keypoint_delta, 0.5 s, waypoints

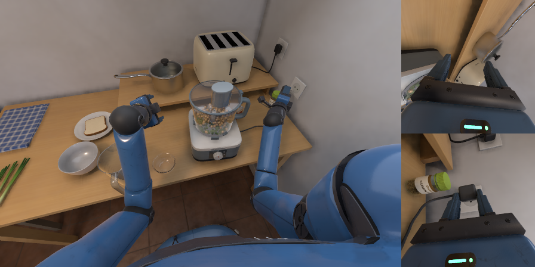R 420 496 641, 51 0 86, 0 -100 0, 39. L -178 426 452, 4 58 81, -38 -74 55, 78. Base. Camera 646, 0 79 61, 100 0 0

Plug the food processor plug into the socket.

R511500503500489501500510501 B500500500
